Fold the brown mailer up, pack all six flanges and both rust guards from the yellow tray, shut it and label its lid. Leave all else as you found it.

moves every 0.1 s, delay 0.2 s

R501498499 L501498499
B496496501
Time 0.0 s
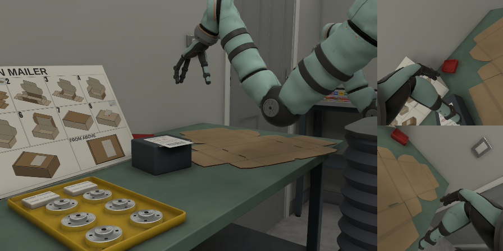C510 R595521563500600500424500565080t513490603i518589604m503589605e642538522 L500511495500600500576500435081t513510603i518411604m503410605e548522444

B487487504
B477477508
B470469510
B468466511
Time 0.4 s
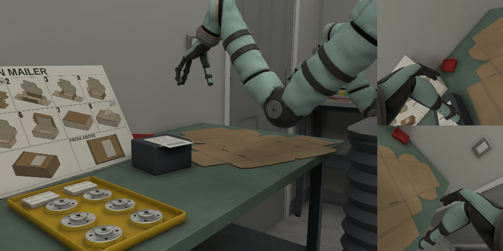C510 R599521563501600500423501564080t513490603i518589604m503589605e649538522 L505512493501600500577499436081t513510603i518411604m503410605e556522444

B471470510
B480479507
B491491503
hold
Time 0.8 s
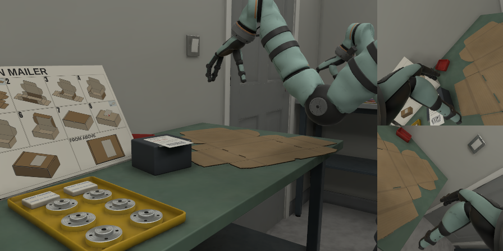C510 R618521564499600499421499562080t513490603i518589604m503589605e664538525 L525509493499600500579501438081t513510603i518411604m503410605e573522443

hold
hold
hold
L508495500
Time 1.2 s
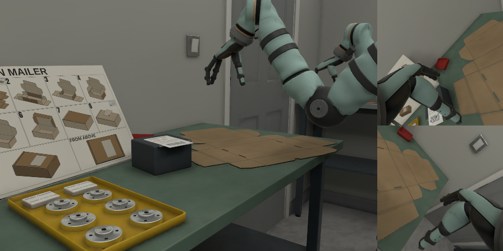C510 R614521563501600500421501561080t513490603i518589604m503589605e664538525 L521512492501600500579499439081t513510603i518411604m503410605e573522443

hold
hold
hold
hold
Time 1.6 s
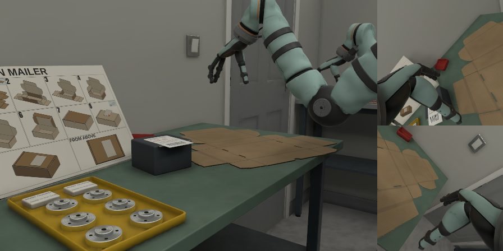C510 R616521564500600500421500562080t513490603i518589604m503589605e664538525 L524511492500600500579500439081t513510603i518411604m503410605e573522443

L501498499
L502495502501502501500
L502490509502505504500e488496492
L502486518503510507500e476491484
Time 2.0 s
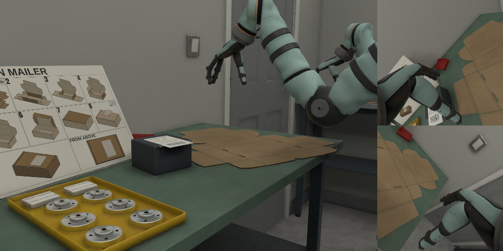C510 R615521564500600500421500562080t513490603i518589604m503589605e664538525 L523511492500600500579500438081t513510603i518411604m503410605e573522443

L503485525503515509500e467485478
L506490526502518508500e462479471
L507501522500519505500e459472463
L506514512498518501500e459467457
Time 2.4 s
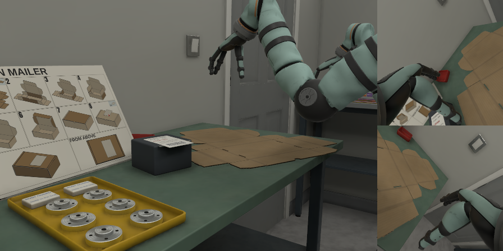C510 R616521564500600500421500562080t513490603i518589604m503589605e664538525 L524505503488599504563511423081t513510603i518411604m503410605e560516434

L501526498496514497500e463464454
L493534484494509493500e470462453
L485535472494504491500e477461454
L480531466496499490500e484465459
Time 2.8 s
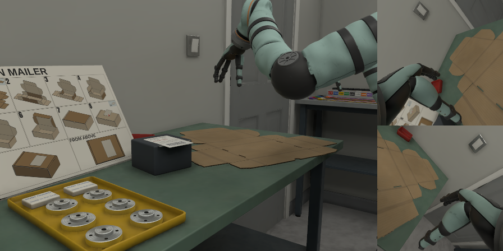C510 R616521564500600500421500562080t513490603i518589604m503589605e664538525 L525514505489599500547505412081t513510603i518411604m503410605e548504420

L481523467498496491500e491472467
L486514474499495494500e495480478
L493506486499497497500e498489489
L498501495
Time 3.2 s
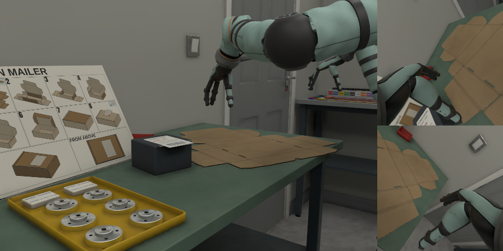C510 R615521564500600500421500562080t513490603i518589604m503589605e664538525 L517527492502600495549494413081t513510603i518411604m503410605e541490402

hold
hold
hold
hold
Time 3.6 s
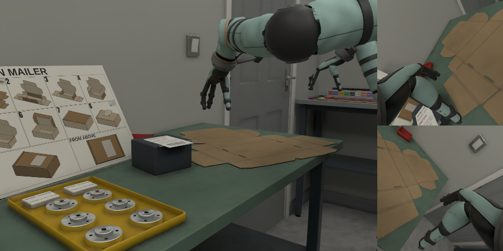C510 R615521564500600500421500562080t513490603i518589604m503589605e664538525 L516528489504600494550493414081t513510603i518411604m503410605e540487399

hold
L502497499
L503497499
hold
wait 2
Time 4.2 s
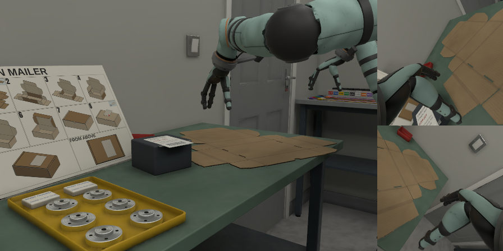C510 R615521564500600500421500562080t513490603i518589604m503589605e664538525 L516528489504600494550493414081t513510603i518411604m503410605e540486399

R499497499
R492490496501499502500e499496508
R481480490502498505500e500492519
R471472481503498508500e499486529
R464469471503497509500e498480537
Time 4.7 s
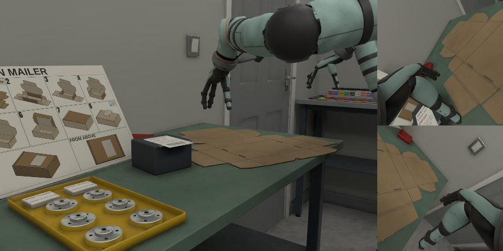C510 R611517562497600501420497560080t513490603i518589604m503589605e664536528 L516528489504600494550493414081t513510603i518411604m503410605e540486399

R463471463502496508500e498472544 L501498500
R468480457499496505500e500464548
R476494455497498502500e502458548
R488510462495503499500e506453546
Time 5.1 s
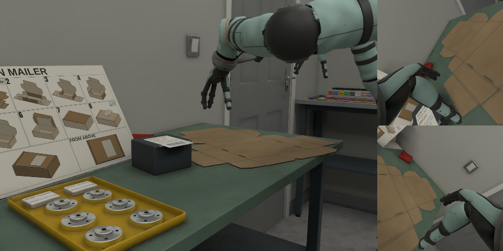C510 R596507549487599505419487557080t513490603i518589604m503589605e663528541 L516528489504600494550493414081t513510603i518411604m503410605e540487399

R502523474494508495500e510451541
R513530489494513492500e513451535
R521532503494517492500e515453528
R525529512494520492500e517458523
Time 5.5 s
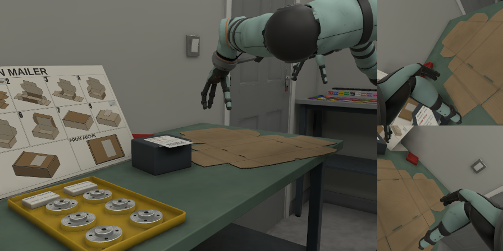C510 R593514535492600501423494564080t513490603i518589604m503590605e664508561 L516528489504600494550493414081t513510603i518411604m503410605e540486399

R526523516496519494500e515465516
R521516514497515495500e511474510
R514508509498510497500e507484506
R507502504
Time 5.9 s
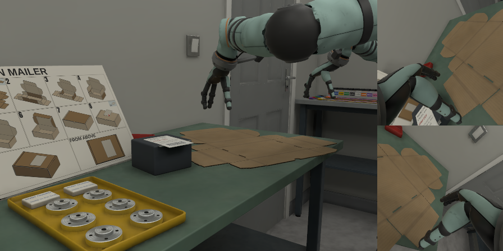C510 R603526540502600495444505583080t513490603i518589604m503590605e671490571 L516528489504600494550493414081t513510603i518411604m503410605e540486399

hold
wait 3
R501498499
R502497499
hold
